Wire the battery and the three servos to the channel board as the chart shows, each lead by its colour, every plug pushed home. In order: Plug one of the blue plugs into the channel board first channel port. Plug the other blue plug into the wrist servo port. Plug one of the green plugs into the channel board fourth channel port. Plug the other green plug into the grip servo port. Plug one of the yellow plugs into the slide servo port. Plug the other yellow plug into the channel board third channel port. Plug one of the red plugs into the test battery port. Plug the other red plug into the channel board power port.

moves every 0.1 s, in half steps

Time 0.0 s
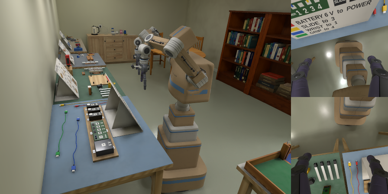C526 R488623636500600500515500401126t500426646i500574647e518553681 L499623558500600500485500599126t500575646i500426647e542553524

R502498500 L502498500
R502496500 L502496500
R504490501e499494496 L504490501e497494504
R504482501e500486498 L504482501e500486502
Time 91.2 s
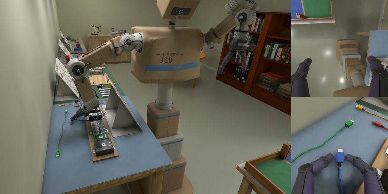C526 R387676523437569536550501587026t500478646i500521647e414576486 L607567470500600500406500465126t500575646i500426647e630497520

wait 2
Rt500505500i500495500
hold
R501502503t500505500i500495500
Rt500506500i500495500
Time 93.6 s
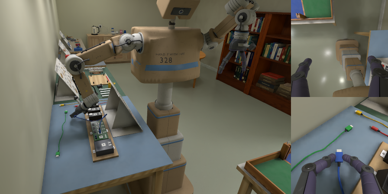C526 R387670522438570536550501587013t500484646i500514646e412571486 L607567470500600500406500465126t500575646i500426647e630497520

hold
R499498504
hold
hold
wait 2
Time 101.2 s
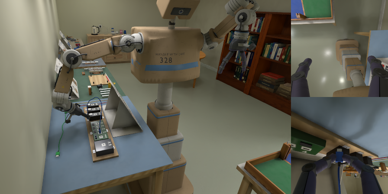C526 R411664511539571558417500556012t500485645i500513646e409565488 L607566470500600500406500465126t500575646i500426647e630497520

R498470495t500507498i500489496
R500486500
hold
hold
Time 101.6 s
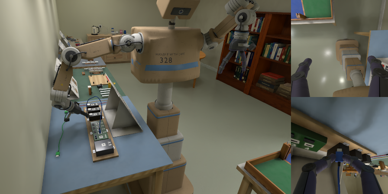C526 R411662511539571558417500556013t500484646i500514646e408562488 L607567470500600500406500465126t500575646i500426647e630497520

R497484523500512500500
R494472541499526502500
R494470552499532502500t500509496i500487495
R499476556499532502500t500510496i500485494
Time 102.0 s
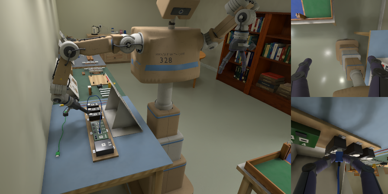C526 R410658518547572552427499568012t500485646i500514646e406555490 L607566470500600500406500465126t500575646i500426647e630497520

R502484555500534500500t500512495i500482493
R503488553500534500500t500513494i500480491
R504496553499534502500t500515493i500478489
R509500558497534501500t500517492i500476488
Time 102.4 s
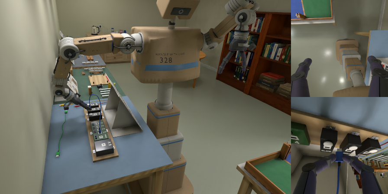C526 R411657528557572540445498583011t500485646i500513646e405553493 L607567470500600500406500465126t500575646i500426647e630497520

R512504561497532501500
R516502562498532499500t500516493
R516504552498528499500
R517504539498522499500
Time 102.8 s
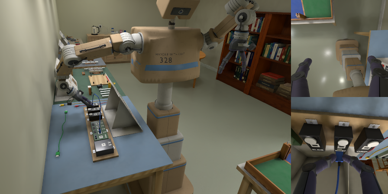C526 R413658538564572528462498593011t500485646i500513646e404564501 L607566470500600500406500465126t500575646i500426647e630497520

R511504522500512500500t500514494i500479490
Rt500512495i500482492
Rt500507498i500489496
R502498501498500499500
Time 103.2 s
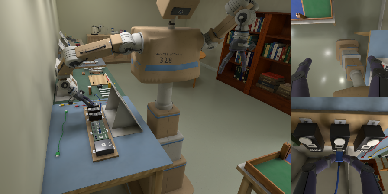C526 R414659540565572526466498594012t500484646i500513646e404566504 L607567470500600500406500465126t500575646i500426647e630497520

hold
Rt500508497
hold
R501498503
R500502504
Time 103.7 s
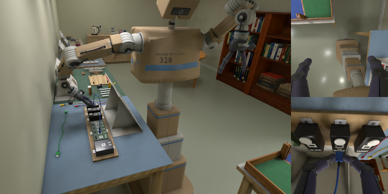C526 R414659540565571525466498594012t500484646i500513646e404566505 L607567470500600500406500465126t500575646i500426647e630497520

R500504504
R500504504
hold
hold
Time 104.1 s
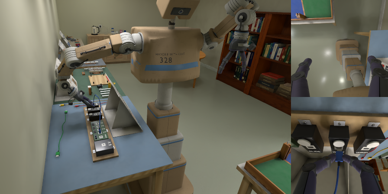C526 R414660540565571525465498594012t500484646i500513646e404568506 L607567470500600500406500465126t500575646i500426647e630497520

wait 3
R502498501
hold
R502498501
hold
hold
R502496501
hold
R502498501
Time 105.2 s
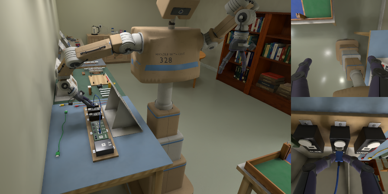C526 R414660540565571525465498594012t500484646i500513646e404567506 L607567470500600500406500465126t500575646i500426647e630497520

hold
R504502501
R503502503
R503504503
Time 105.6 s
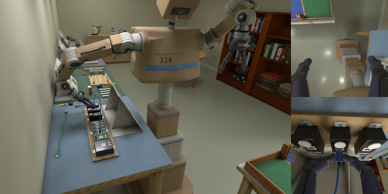C526 R414660540565571525465498594012t500484646i500513646e404568506 L607567470500600500406500465126t500575646i500426647e630497520

hold
R501502503t500509496i500488495
Rt500511495i500486494
Rt500512495i500483493
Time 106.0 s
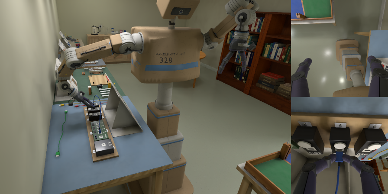C526 R414661540565571525465498594012t500485646i500513646e405568506 L607567470500600500406500465126t500575646i500426647e630497520

Rt500514494i500480491
Rt500515494i500478490
Rt500517493i500475488
R504502501t500517492i500475487
R504504501
R501506503t500517492
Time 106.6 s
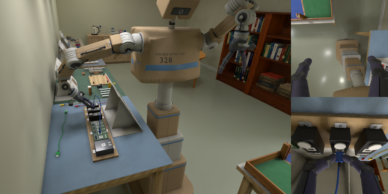C526 R414661540565571525465498594011t500485645i500513646e405569506 L607567470500600500406500465126t500575646i500426647e630497520

R501506503
R501508503
R502510501
R501510503
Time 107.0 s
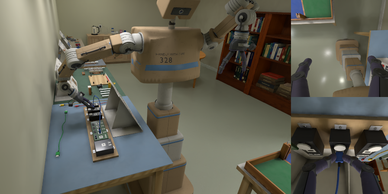C526 R414662539565571525465498594011t500485645i500513646e405570507 L607567470500600500406500465126t500575646i500426647e630497520

R503508503
hold
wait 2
R504506501
R504508501
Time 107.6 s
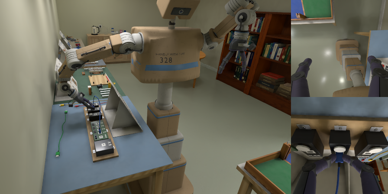C526 R414663540565571526465498594011t500485645i500513646e405570508 L607567470500600500406500465126t500575646i500426647e630497520

hold
R503508503
hold
hold
R504504501
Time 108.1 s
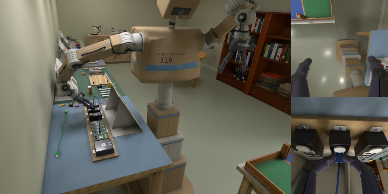C526 R414663540565571526465498594011t500485645i500513645e405571508 L607567470500600500406500465126t500575646i500426647e630497520

R504502501
R504498501
R504496501e501502492
R504494501
